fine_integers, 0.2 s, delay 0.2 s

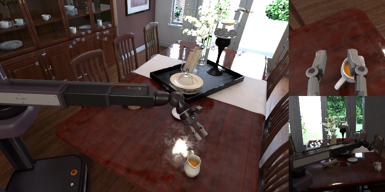R 952 -346 232, 41 -74 -53, -88 -47 -4, 29. Camera 609 -816 819, 15 80 -58, 98 -18 1
95230,-34560,23222,20424,-12625,11594,2902

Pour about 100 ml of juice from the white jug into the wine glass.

95203,-34552,21083,20408,-12616,11612,2900
